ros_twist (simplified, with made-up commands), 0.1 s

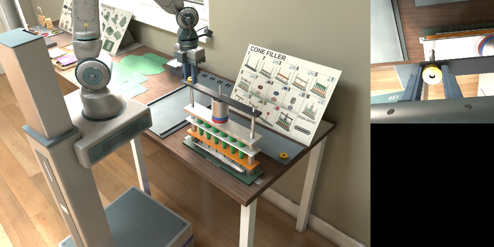R 298 -218 291, 0 0 -100, -12 -99 0, 28. Base. Camera -469 -913 832, 59 57 -58, 66 -75 -7

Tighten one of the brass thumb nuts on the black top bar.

twist: {linear: {x: 0.000, y: 0.000, z: 0.000}, angular: {x: 0.00, y: 0.00, z: -1.94}}
gripper: {position: 0.000}
cmd_vel: {linear: {x: 0.000, y: 0.000}, angular: {z: 0.00}}
